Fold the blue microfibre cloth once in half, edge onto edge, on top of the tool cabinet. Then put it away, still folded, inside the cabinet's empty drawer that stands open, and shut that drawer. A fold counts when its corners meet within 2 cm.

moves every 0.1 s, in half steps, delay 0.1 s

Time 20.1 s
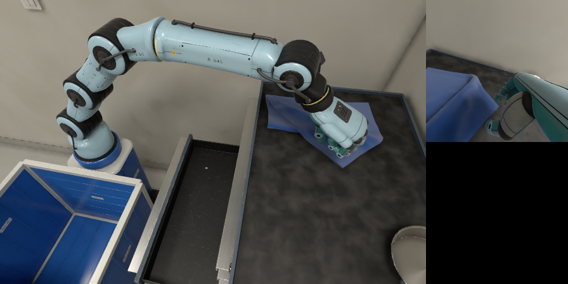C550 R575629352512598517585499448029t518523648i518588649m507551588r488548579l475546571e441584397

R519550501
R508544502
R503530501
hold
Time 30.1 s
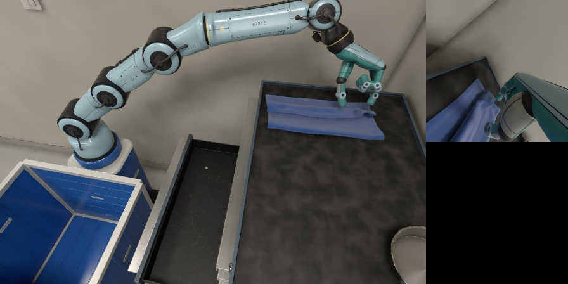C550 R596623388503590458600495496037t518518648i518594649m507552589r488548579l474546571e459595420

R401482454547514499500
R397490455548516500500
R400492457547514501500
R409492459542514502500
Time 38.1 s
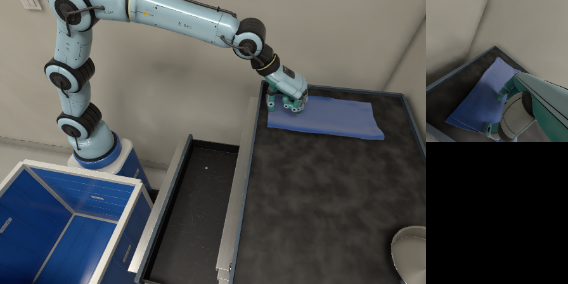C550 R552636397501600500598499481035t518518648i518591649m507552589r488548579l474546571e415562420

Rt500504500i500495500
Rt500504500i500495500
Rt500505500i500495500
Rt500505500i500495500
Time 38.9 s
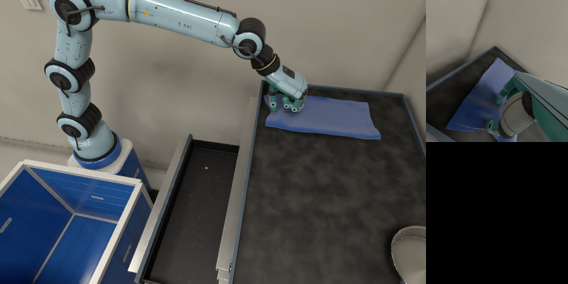C550 R552636397501600499598498481023t518526648i518581650m508552589r488548579l474546571e415562420

Rt500506500i500493500
Rt500506499i500493499
Rt501506499i501492499
Rt501506500i501493500
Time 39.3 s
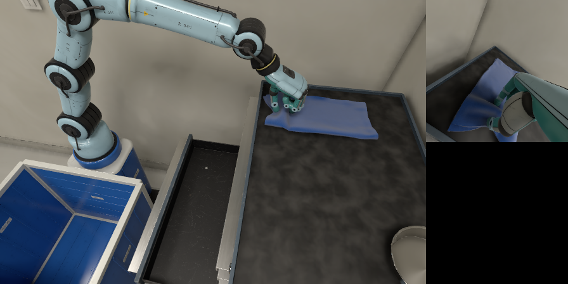C550 R552636397502600499598498481013t517532648i518574649m508552589r488548579l474546571e415562420

hold
Rt500504500i500494500
Rt500506500i501493500
Ri501492499
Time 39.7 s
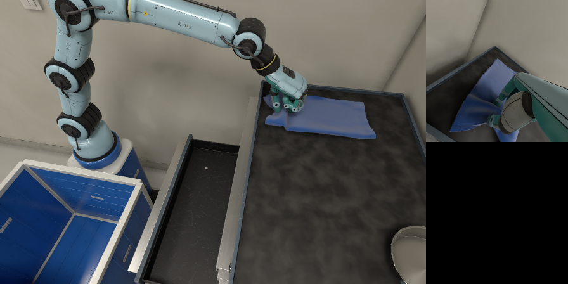C550 R552636397502600499598498481006t518536648i519568650m508552589r488548579l474546571e415562420

Rt500506500i501491499
Rt500508499i501491498
Rt500505499i501495499
Rt501510497i502491497m500500498r500500498l501500499
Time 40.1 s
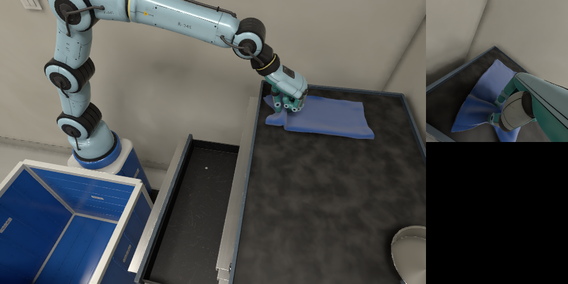C550 R552636397502600499598498481002t518538649i519565650m508552589r488548579l474546571e415562420

Rt501514496i502487496m500500496r500500496l501501497
Rt501516496i502486496
Rm500500496r500500496l501501497
Rm500500496r500500497l501501497
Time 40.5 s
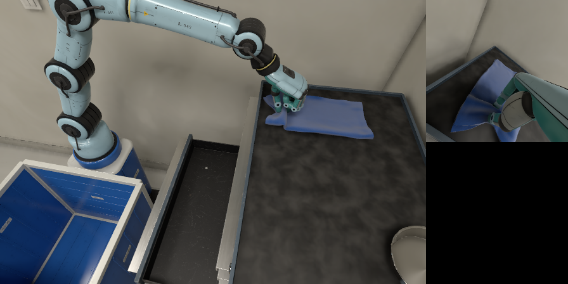C550 R552636397502600499598498481001t518539649i519563650m508552585r488548575l475547568e415562420

Rm500500496r500500497
Rm500500496r500501497l500500497
Rm500500496r500501497l500500497
Rr500501497
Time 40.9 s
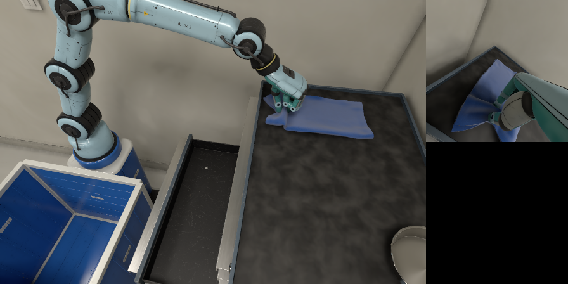C550 R552636397502600499598498481000t518540649i519563650m508552579r488549571l475548564e415562420

Rm500500497r500501497l500501497
R500504500m500501497r500501497
R500492500
R500474500r499501498l500501499
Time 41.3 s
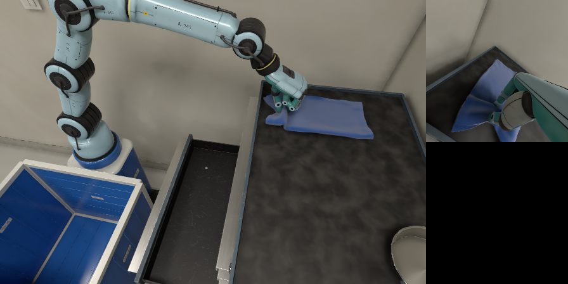C550 R552636397501600499598498481001t518540649i519563650m508553576r488550568l474549561e415562420

R500450500m500501499r499502499
R500424500
R500404500
R500392500
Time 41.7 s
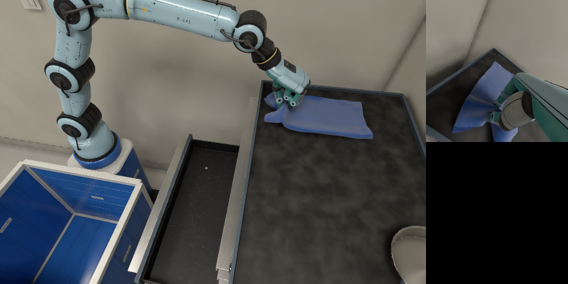C550 R552629397501600499598498481001t518540649i519564650m508554574r488551567l474550560e414561420

R500394500
R500402500
R500422500
R500440500
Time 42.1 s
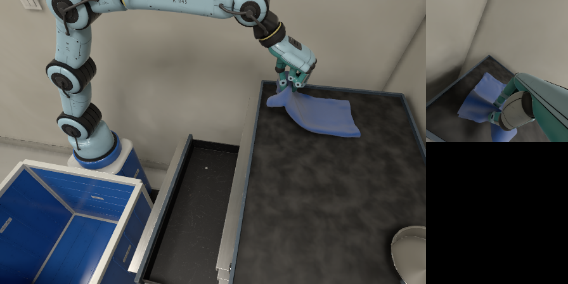C550 R552611397502600499598498481001t518540649i519564650m508554574r488551567l474550560e414561420

R500462500
R500482500
hold
hold
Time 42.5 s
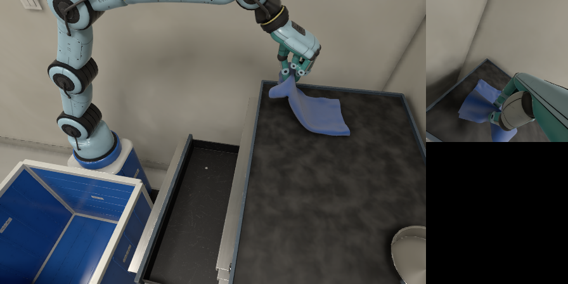C550 R552607397501600499598499481001t518540649i519564650m508554574r488551567l474550560e415561420

hold
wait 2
R489484501501498497500
R478468505500494496500
R459442509500490491500
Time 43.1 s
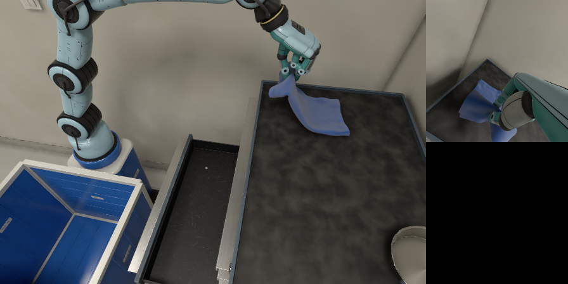C550 R551605397502600500598498482001t518540649i519564650m508554574r488551567l474550560e413561420

R445424512499486489500
R433404515499482487500
R423392518498478485500
R415388520500474484500
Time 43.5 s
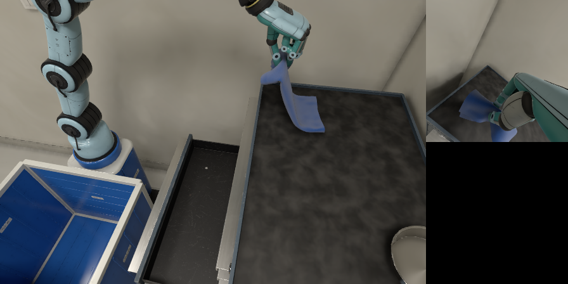C550 R540589400510599499599490493001t518540649i519564650m508554574r488551567l474550560e402556422

R409390521499472487500
R404416524500466491500
R397444525500458496500
R397474525500454500500
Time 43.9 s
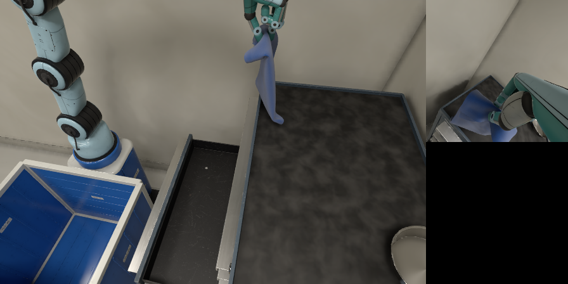C550 R527577403515599501598485508001t519541649i519564650m508554574r488551567l474550560e388552424

R397496525500452504500
R402510525499450507500
R402516525499450507500
R402518525498450508500
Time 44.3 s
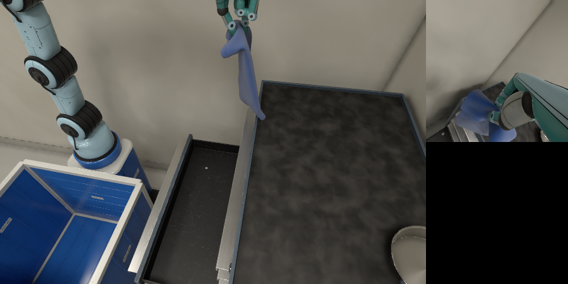C550 R511577407513599503593487534001t520541649i519564650m508554574r488551567l474550560e378550426

R404524526498450508500
R417540523498450508500
R432564522499450510500
R454594516498452508500
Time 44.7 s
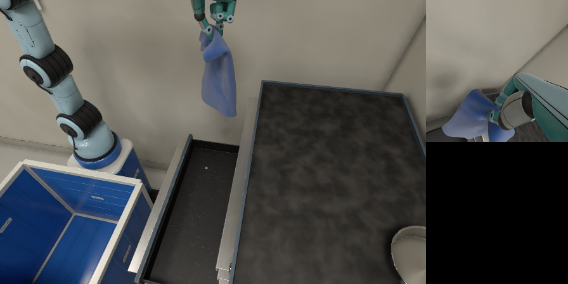C550 R496584411508600504579491560000t522541649i519564650m508554574r488551567l474550560e372550427

R471620514498454508500
R484638513495454507500
R492644511495456507500
R495646512495456507500
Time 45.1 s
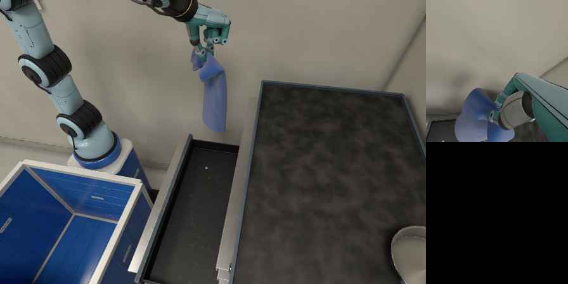C550 R494602413504600503565495576000t522541649i519564650m508554574r488551567l474550560e374551426

R495646512497458506500
R495646512496460505500
R495646507496462505500
R496644505497466502500
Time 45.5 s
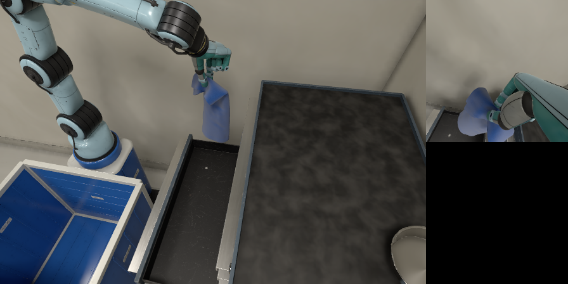C550 R493625415501600501546499589000t523541649i519564650m508554574r488551567l474550560e382552424

R497646499497470502500
R498644497498476501500
R496644493500478500500e562514477
R497644490500482500500
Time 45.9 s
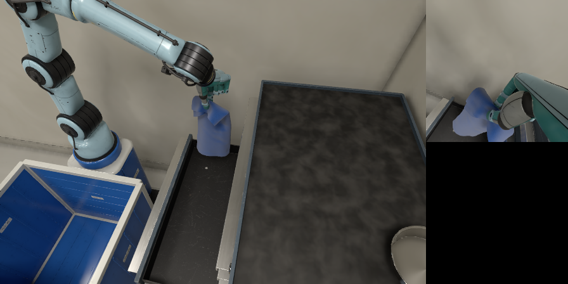C550 R493651414500600500531500595000t524541649i519564650m508554574r488551567l474550560e391555420

R495644487498482501500
R494634476497486502500
R490622462494488501500
R486606446489492501500
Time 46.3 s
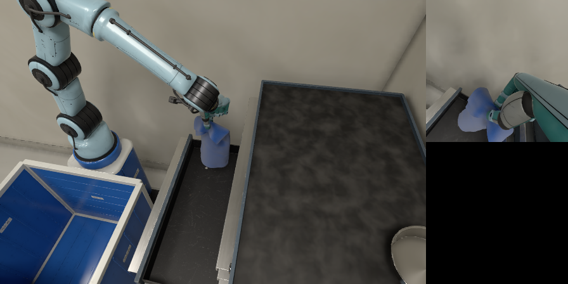C550 R492670411499600499525501597000t524541649i519564650m508554574r488551567l474550560e401559416

R483594432488496502500
R480584424483498503500
R480580419483498503500
R479576418483498503500
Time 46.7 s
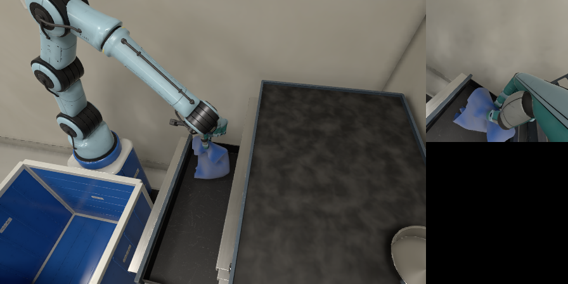C550 R489685400498600492523508597000t524541649i519564650m508554574r488551567l474550560e407562411

R481576417481500504500
R481576417482500505500
R481576417482500505500
R480576415481500504500
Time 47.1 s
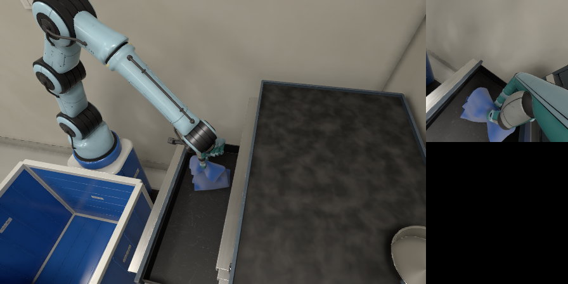C550 R486697386496598483522517596000t524541649i519564650m508554574r488551567l474550560e412566405

R479578418481500504500
R479578418481500504500
R479578418481500504500
R480576419483500503500
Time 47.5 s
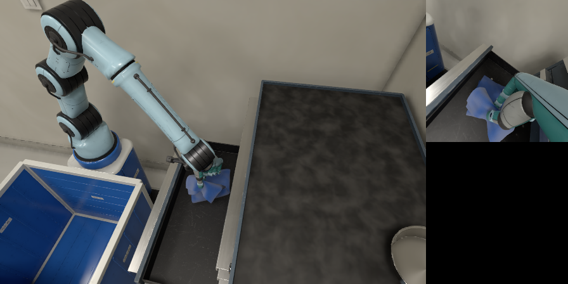C550 R483709372494596474522526594000t523541649i519563650m508554574r488551567l474550560e417571398

R483576425484500504500
R485570437486498503500
R489566447488498502500
R491562455
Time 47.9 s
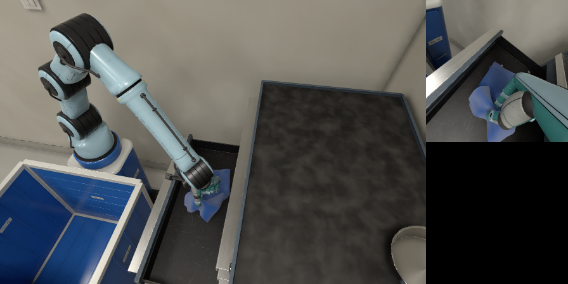C550 R480720361492594468521533592000t523541649i519563650m508554574r488551567l474550560e421576392

R489562460494500501500
R490556466494500501500
R493548474
R496532481496500500500
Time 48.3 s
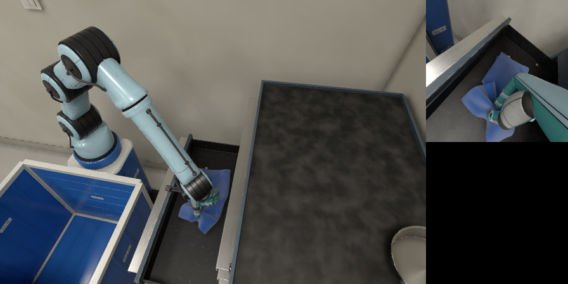C550 R479730355491593465521536591000t523541649i519563650m508554574r488551567l474550560e425582387

hold
hold
hold
hold
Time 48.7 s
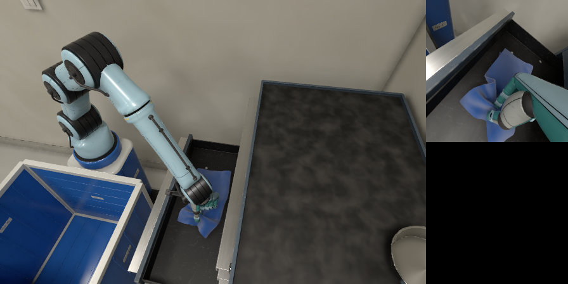C550 R478732354491593464521537590000t523541649i519563650m508554574r488551567l474550560e426583386

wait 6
R501484511502500499500
R505466520503500498500
R508440535508500498500
R512420546512500498500
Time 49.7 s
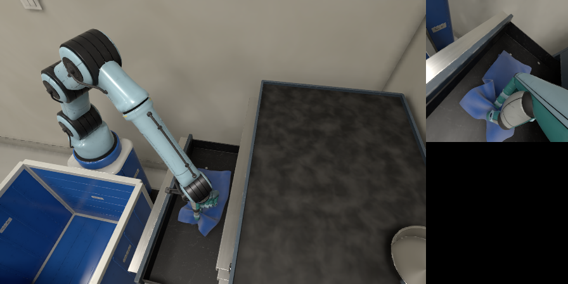C550 R479728357492593465521536591000t523541649i519563650m508554574r488551567l474550560e424580388

R514400558517500497500
R516392569519500496500
R518394577519500496500
R519402583519500496500
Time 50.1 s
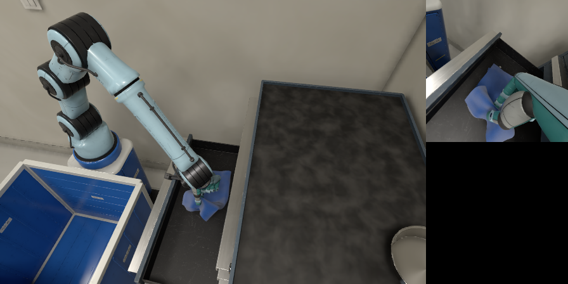C550 R482710369494597474522526594000t523541649i519563650m508554574r488551567l474550560e417573395

R520410590517500497500
R521416591517500497500
R522418593517500497500
R520422594517500497500
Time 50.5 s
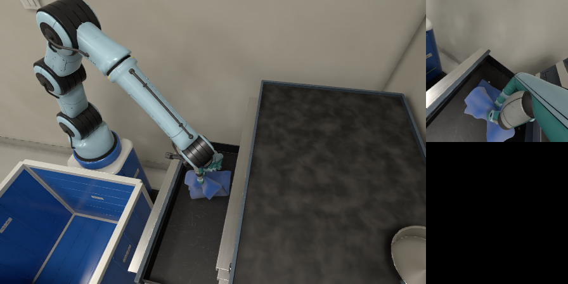C550 R485697383496598482522518596000t523541649i519564650m508554574r488551567l474550560e412567403

R521420596516500496500
R521422596516500496500
R522422593516500496500
R522426589517500497500
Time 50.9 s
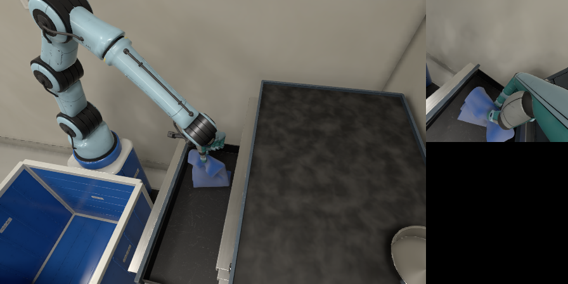C550 R488686397498599489522511597000t523541649i519564650m508554574r488551567l474550560e407563410

R520432581515500498500
R518442573512500498500
R515448567511500499500
R515452563510500497500
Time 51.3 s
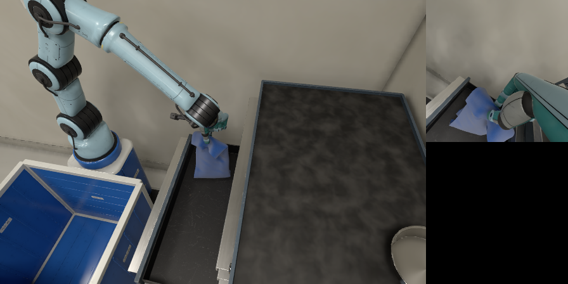C550 R491675410499600496523504597000t523542649i519564650m508554574r488551567l474550560e403560415

R512458555508500498500
R510464547508500498500
R508476530
hold
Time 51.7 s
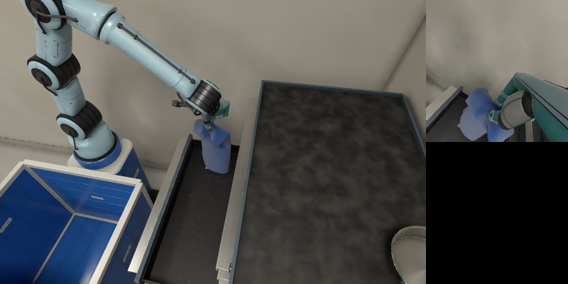C550 R493670417500600499523501597000t523542649i519564650m508554574r488551567l474550560e401559418

R501496506
hold
hold
hold
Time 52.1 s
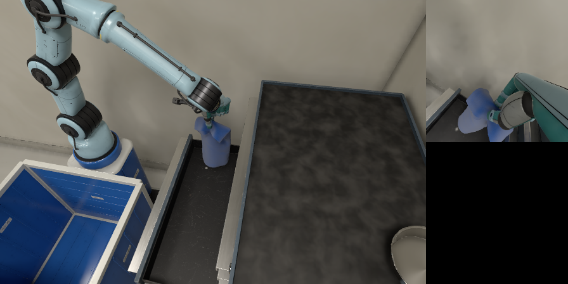C550 R493670418500600500523500597000t523542649i519564650m508554574r488551567l474550560e401559418

hold
hold
hold
hold
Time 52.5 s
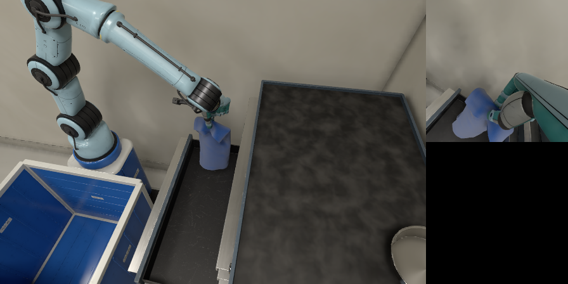C550 R493670418500600500523500597000t523542649i519564650m508554574r488551567l474550560e401559418

hold
hold
hold
hold
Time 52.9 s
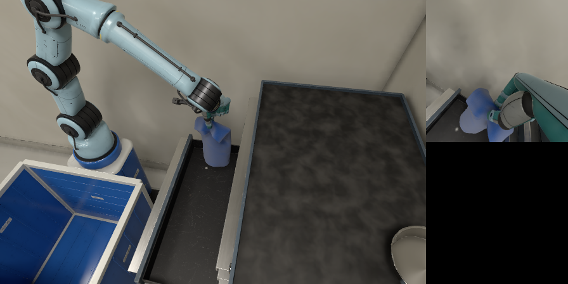C550 R493670418500600500523500597000t523542649i519564650m508554574r488551567l474550560e401559418

hold
hold
hold
hold
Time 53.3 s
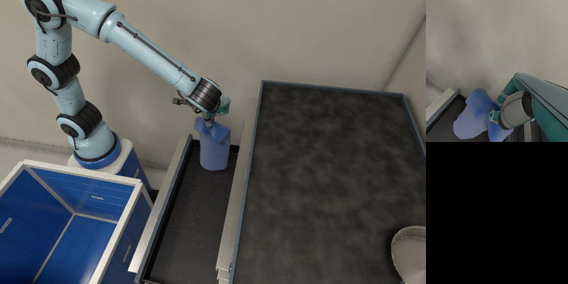C550 R493670418500600500523500597000t523542649i519564650m508554574r488551567l474550560e401559418

hold
hold
hold
hold
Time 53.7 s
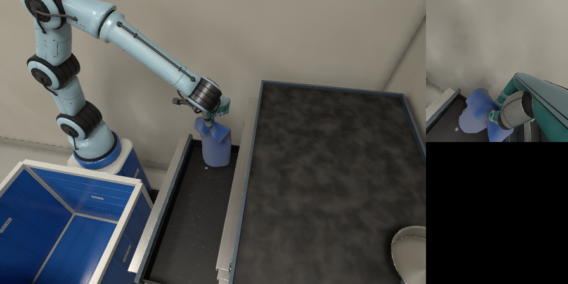C550 R493670418500600500523500597000t523542649i519564650m508554574r488551567l474550560e401559418

hold
hold
hold
hold
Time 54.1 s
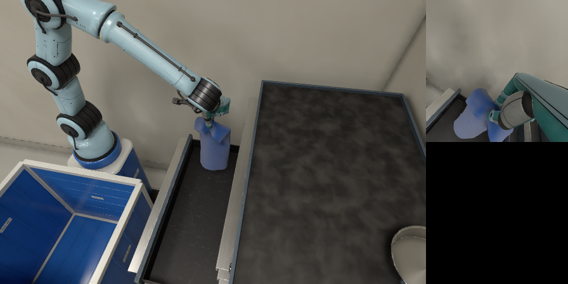C550 R493670418500600500523500597000t523542649i519564650m508554574r488551567l474550560e401559418

hold
hold
hold
hold
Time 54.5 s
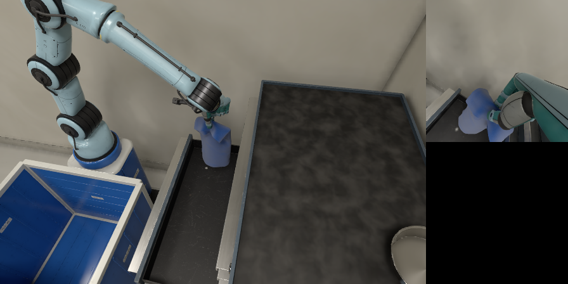C550 R493670418500600500523500597000t523542649i519564650m508554574r488551567l474550560e401559418

hold
hold
hold
hold
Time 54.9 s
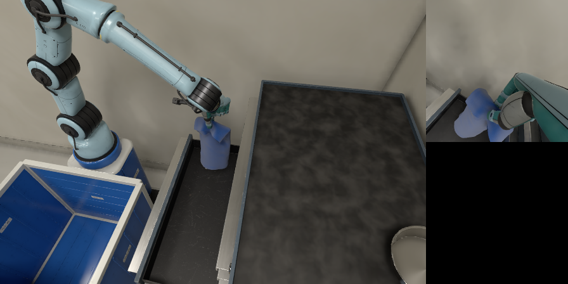C550 R493670418500600500523500597000t523542649i519564650m508554574r488551567l474550560e401559418

hold
hold
hold
hold
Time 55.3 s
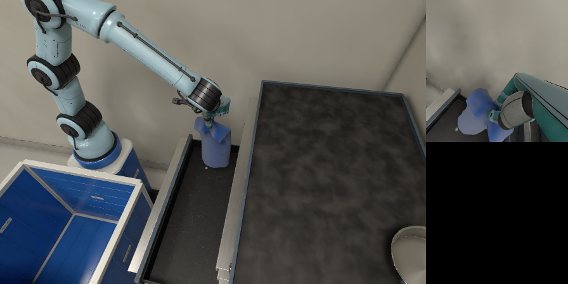C550 R493670418500600500523500597000t523542649i519564650m508554574r488551567l474550560e401559418

R496504484
R493508467498500501500
R488516445
R485520433497500502500
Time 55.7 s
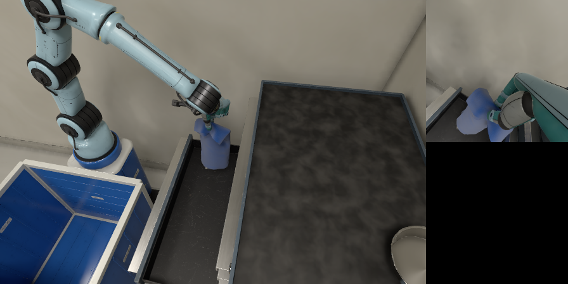C550 R492671413500600499523501597000t523542649i519564650m508554574r488551567l474550560e402559416

R482524423
R480524419494500501500
R480526419
R480528419494500501500
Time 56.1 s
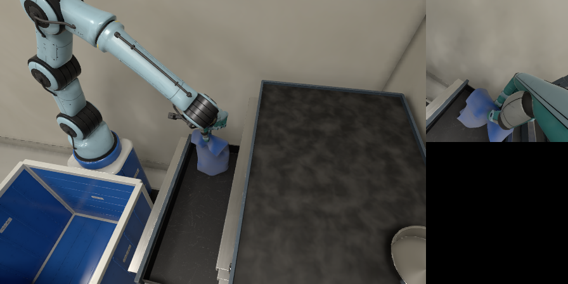C550 R489675400499600497523503597000t523542649i519564650m508554574r488551567l474550560e403561412

R481534421492500502500
R482540423490498503500
R483550425488498502500
R482560427486500503500e525512468
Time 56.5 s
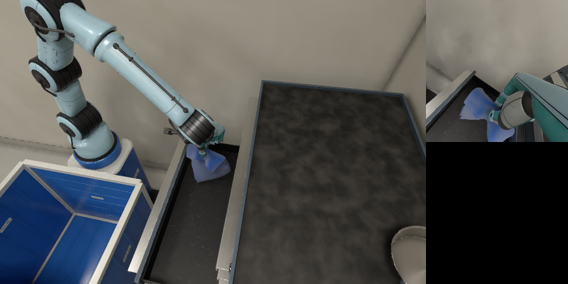C550 R486682387498600492522508597000t523542649i519564650m508554574r488551567l474550560e406563407

R482566430486500503500
R483568432484500504500
R483568432484500504500
R484570434484500504500
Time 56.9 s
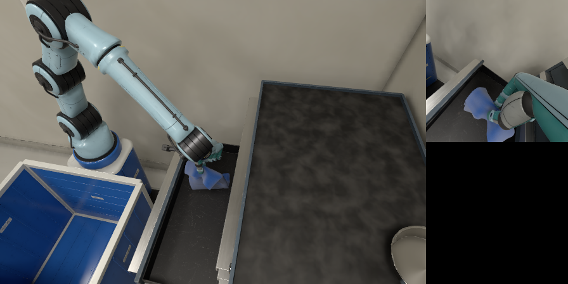C550 R484692378496599486522515596000t523541649i519564650m508554574r488551567l474550560e410565401

R485570433483500503500
R484570434483498503500
R485568433483498503500
R485568433483500503500
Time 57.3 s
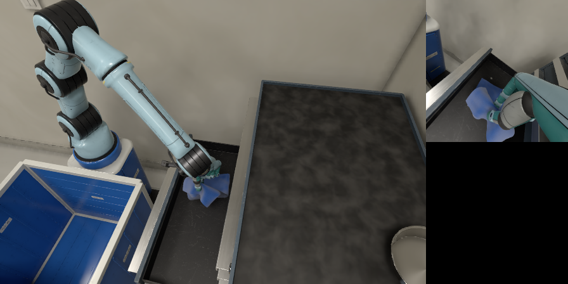C550 R481704365494597477522524595000t523541649i519564650m508554574r488551567l474550560e414569396

R485570433484500504500
R484570434484500504500
R484568438486500503500
R485566444488500502500
